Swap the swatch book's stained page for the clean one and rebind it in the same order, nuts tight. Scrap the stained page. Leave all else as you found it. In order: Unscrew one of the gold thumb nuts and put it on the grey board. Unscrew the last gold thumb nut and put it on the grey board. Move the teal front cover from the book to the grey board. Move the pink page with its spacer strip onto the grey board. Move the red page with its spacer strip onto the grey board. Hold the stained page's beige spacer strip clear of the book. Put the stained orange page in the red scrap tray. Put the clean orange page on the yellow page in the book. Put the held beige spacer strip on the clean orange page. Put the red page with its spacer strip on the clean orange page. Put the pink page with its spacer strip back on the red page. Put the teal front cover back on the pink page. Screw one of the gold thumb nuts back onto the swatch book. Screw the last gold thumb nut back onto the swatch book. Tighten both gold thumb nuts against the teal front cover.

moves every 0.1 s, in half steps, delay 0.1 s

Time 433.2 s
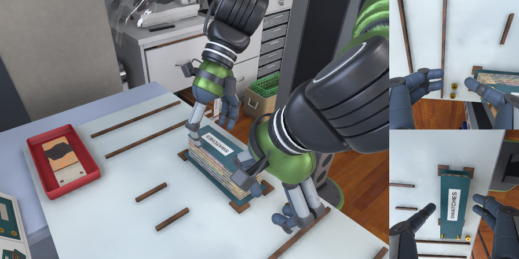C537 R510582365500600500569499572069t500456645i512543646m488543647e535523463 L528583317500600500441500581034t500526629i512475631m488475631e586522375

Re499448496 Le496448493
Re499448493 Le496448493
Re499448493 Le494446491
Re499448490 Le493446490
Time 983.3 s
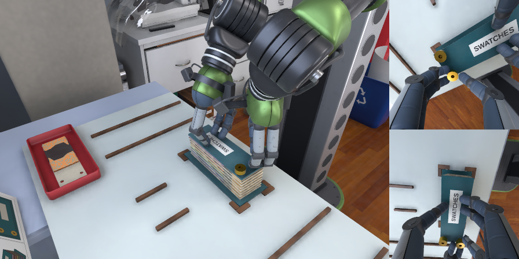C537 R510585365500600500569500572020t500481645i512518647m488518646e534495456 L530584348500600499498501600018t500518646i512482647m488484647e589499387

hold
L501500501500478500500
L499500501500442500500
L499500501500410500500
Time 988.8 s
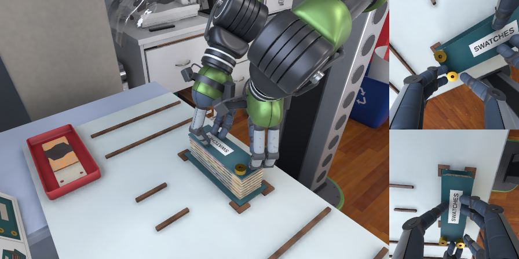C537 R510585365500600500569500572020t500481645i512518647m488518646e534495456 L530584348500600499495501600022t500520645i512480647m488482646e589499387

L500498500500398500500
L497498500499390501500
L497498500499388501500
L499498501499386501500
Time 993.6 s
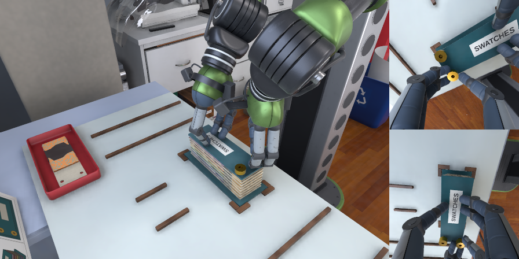C537 R510585365500600500569500572020t500481645i512518646m488518646e534495456 L530584348500600499497501600015t500517645i512484647m488485647e590499387

Li500497500m500497500
Li500499499
L500500503500480500500
L500500503499444499500m500499500
L499500501499410499500t500501500
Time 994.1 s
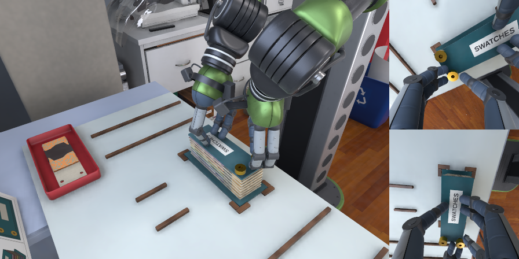C537 R510585365500600500569500572020t500481645i512518646m488518647e534495456 L530584348500600499495501600021t500519645i512481647m488482647e590499387

L497498500500392500500
L499498501501388501500
L499498501500388503500
L499498501499388501500
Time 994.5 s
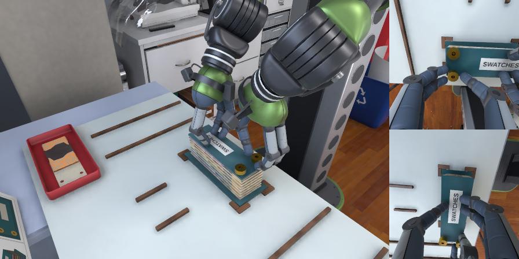C537 R510585365500600500569500572020t500481645i512518647m488518647e534495456 L529585348502600500439501580022t500520645i512481646m488481647e596501393

L500498500499386501500
L500498500499386501500
L500500500497386500500
L497500500497408500500
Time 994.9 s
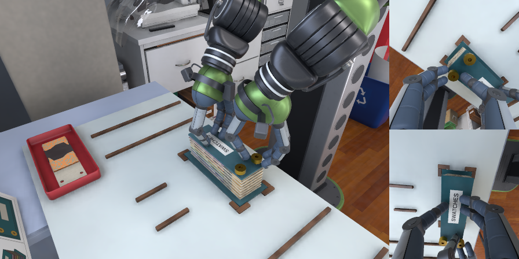C537 R510585365500600500569500572020t500481645i512518647m488518647e534495456 L530584348502600501402502522022t500520645i512481646m488481647e604501401

L497498500497446503500
hold
hold
hold
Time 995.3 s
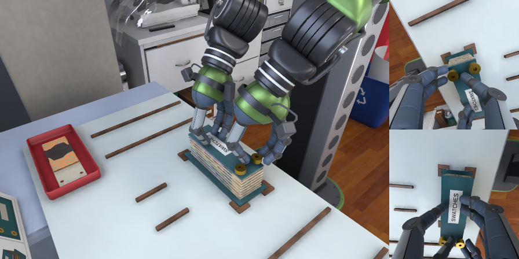C537 R510585365500600500569500572020t500481645i512518646m488518647e534495456 L529584347501600501402501481022t500520645i512481646m488481647e608501404

Lt500497500i500504500m500504500
Lt500496500m500505500
Li500505500m500505500
Lt500496500i500505500m500504500
Lt500500501i500501500m500501500
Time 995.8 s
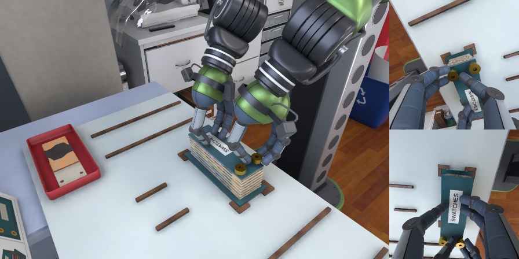C537 R510585365500600500569500572020t500481645i512518646m488518647e534495456 L529584347501600500402501481015t500517645i512484646m488485647e608501404

Lt500499499i500501499m500502499
Lt500499499
Lt500497499i500503499m500503499
Ri500503502 L500498503500504500500
L500498503500528500500
L500498503500554500500
L500498503500572500500
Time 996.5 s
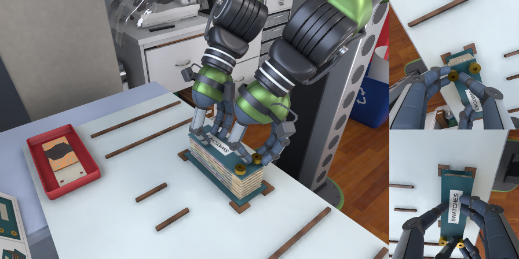C537 R510585365500600500569500572020t500481645i512518647m488518647e534495456 L529584347501600500401501486012t500516645i512486646m488487646e608501404

L500498503500578500500
L500500503500580500500
Rm500501500 L500500503500582500500
Ri500503501 L500498503500582500500
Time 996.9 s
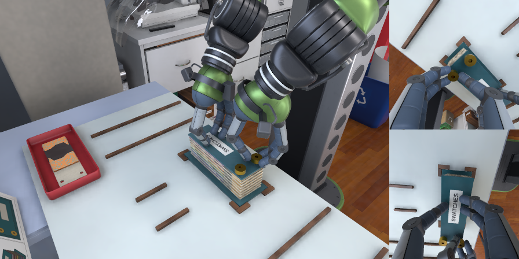C537 R510585365500600500569500572020t500481645i512518647m488518647e534495456 L529584348501600499405501531012t500515645i512486646m488487646e603501400

L501498504501580499500
L501498504501580499500
Rm500499500 L501500504501580499500
Rm500499500 L503498503500580500500
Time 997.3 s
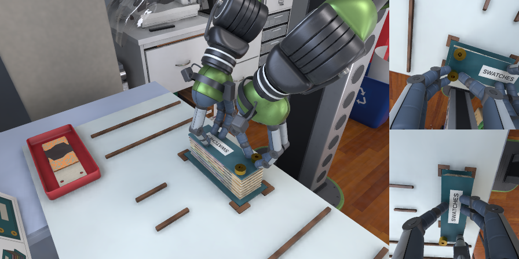C537 R510585365500600500569500572020t500481645i512518647m488518647e534495456 L529584348501600499432502573012t500515645i512486646m488487646e598501395

L503498503500580500500
L503498503501580499500
L501498501501576499500
L501498501501552499500
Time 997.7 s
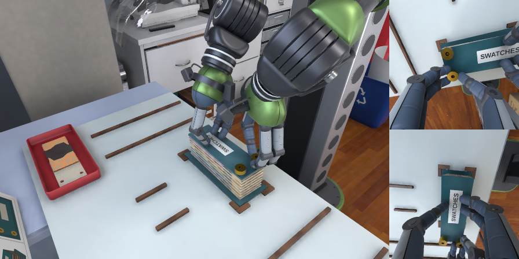C537 R510585365500600500569500572020t500481645i512518647m488518647e534495456 L530585348500600498475502597012t500515645i512485646m488487646e592500390

L500498503501526499500
hold
hold
hold
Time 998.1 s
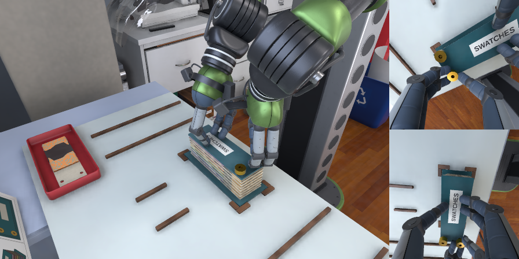C537 R510585365500600500569500572020t500481645i512518647m488518647e534495456 L530584348500600499498501600012t500515645i512485646m488487647e589499387

Lt500499500i500502500m500501500
Lt500501500i500501500m500501500
Lt500502500i500499500m500498500
Lt500503500i500497500m500497500
Lt500503500i500496500m500496500
hold
Li500499500
Rm500501500 Lm500498500
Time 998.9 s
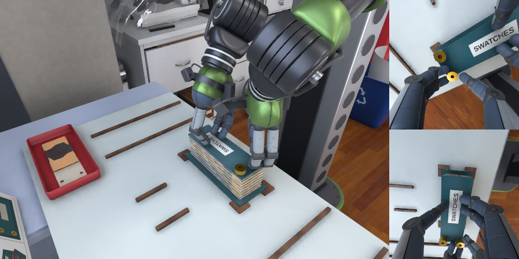C537 R510585365500600500569500572020t500481645i512518647m488518647e534495456 L530584348501600499498501600020t500519645i512481647m488483647e589499387

L501500501499480501500t500501500
L500500500499442501500
L499500501500410500500
Rm500500501 L499498501500392500500
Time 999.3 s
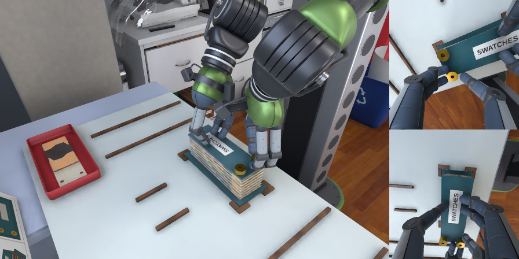C537 R510585365500600500569500572020t500481645i512518647m488518646e534495456 L530585348501600499478501597021t500520645i512481647m488481647e591500388

Rm500499500 L499498501500388500500
L499498501499388501500
L499498501499388501500
L500500500499386501500
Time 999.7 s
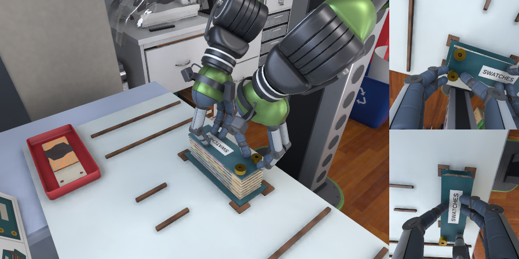C537 R510585365500600500569500572020t500481645i512518647m488518647e534495456 L529584348502600500421502561022t500520645i512481647m488481647e598501395

L500500500499386501500
L500500500499388501500
L499498499497408503500
L497498500497446503500
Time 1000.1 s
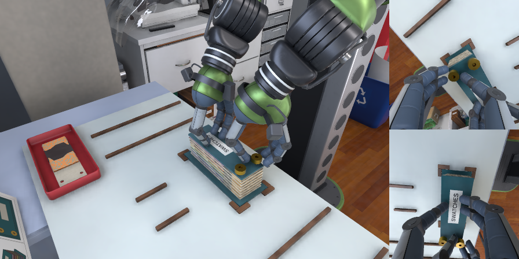C537 R510585365500600500569500572020t500481645i512518647m488518647e534495456 L530585348502600501400502496022t500520645i512481647m488481647e605501402

hold
Rm500500501
Rm500500501
Rm500501500
Rm500501500 Lt500495500i500506500m500506500
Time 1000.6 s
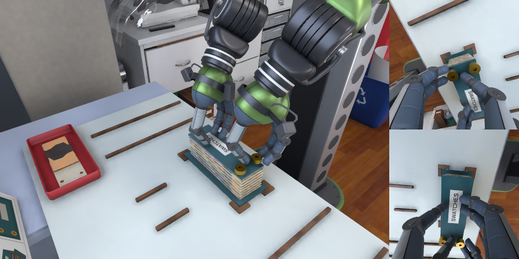C537 R510585365500600500569500572020t500481645i512518647m488518647e534495456 L529585347501600501402501481022t500520645i512481647m488481647e608501404

Ri500503501m500500499
Rm500500501 Li500506500m500506500
Rm500500501 Lt500499500i500502499m500501499
Rm500500501 Lt500499499i500502499m500501499
Lt500497499i500504499m500503499
Rm500500499 Li500504499
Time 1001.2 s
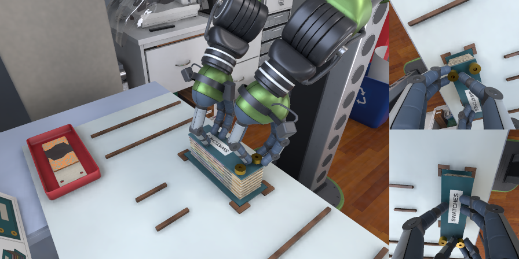C537 R510585365500600500569500572020t500481645i512518647m488518647e534495456 L529585347501600500402501481012t500515645i512486647m488486647e608501404

Rm500500499
Rm500501500 L501498501500514500500
Rm500500501 L500498503500540500500
L500498503500564500500
L500498503500578500500
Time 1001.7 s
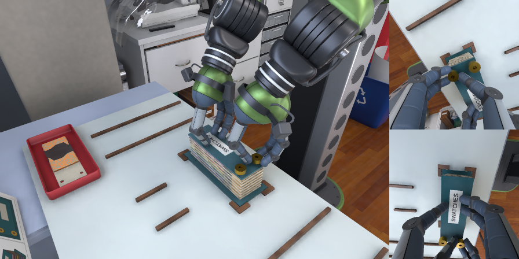C537 R510585365500600500569500572020t500481645i512518646m488518646e534495456 L529585347501600500400501495012t500515645i512486647m488487647e607501404

L501498504500580500500
Ri500503502 L500498503500582500500
L501498504500580500500
L501498504500580500500
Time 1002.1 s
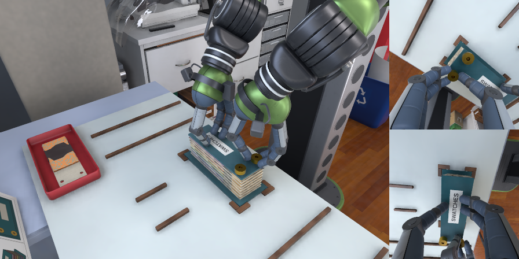C537 R510585365500600500569500572020t500481645i512518647m488518647e534495456 L529585348501600499410501543011t500515645i512486647m488487647e603501400

L501498504501580499500
L501498501501580499500
Ri500503501 L501498501501580499500
Rm500499499 L503498503501580499500
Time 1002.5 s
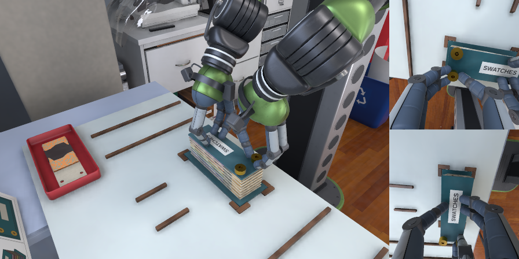C537 R510585365500600500569500572020t500481645i512518647m488518647e534495456 L530585348501600499441502581012t500515645i512486647m488487647e597501394

L503498503501580499500
L501498501500580500500
Rm500501500 L500498503500566500500
L501498504501540499500
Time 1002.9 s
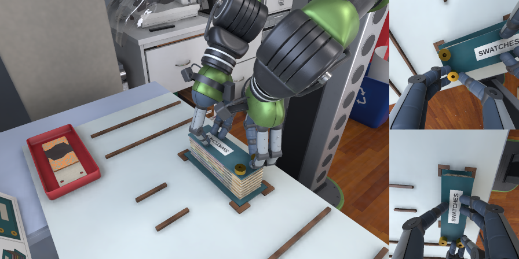C537 R510585365500600500569500572020t500481645i512518647m488517646e534495456 L530585348500600498487502599012t500515645i512486647m488487647e591500389

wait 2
L500498503500500500500
hold
Lt500499500i500502500m500501500
Lt500501500i500501500m500501500
Lt500502500i500499500m500499500
Lt500503500i500497500m500497500
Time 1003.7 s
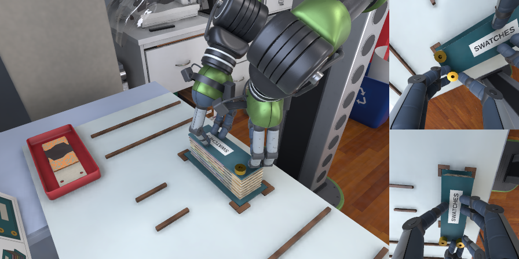C537 R510585365500600500569500572020t500481645i512518647m488518646e534495456 L530584348500600499498501600013t500516645i512485648m488486647e589499387

Lt500504500i500496500m500496500
Lt500502500m500496500
Lt500501500
L501500501i500498499m500498499
Lt500501500i500499499
Li500500499m500499500
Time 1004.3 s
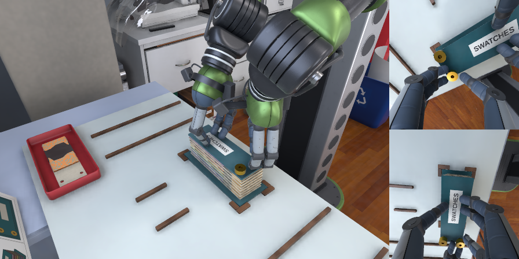C537 R510585365500600500569500572020t500481645i512518647m488518646e534495456 L530585348500600499498501600021t500519645i512481647m488482647e589499387

L499498501500478500500
L499498501500442500500
L499500501500410500500
L500500500499392501500
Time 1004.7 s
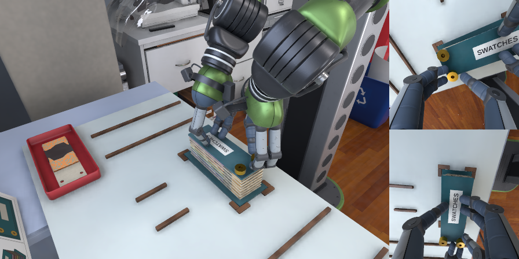C537 R510585365500600500569500572020t500481645i512518647m488518646e534495456 L530585348501600499478501597022t500520645i512481647m488481647e591499388

L500500500499388501500
L499498501499386501500
L499498501499386501500
L499498501499388501500
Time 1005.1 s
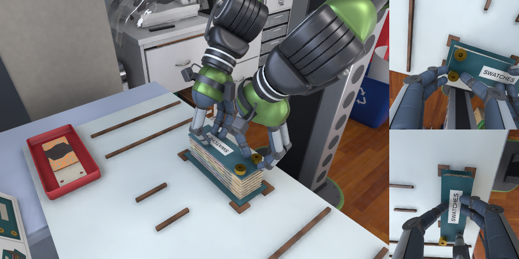C537 R510585365500600500569500572020t500481645i512518646m488518646e534495456 L529585348502600500421502561022t500520645i512481647m488481647e598501395

L500498500499388501500
L500498500499388501500
L499498499499408501500
L497498500497446503500
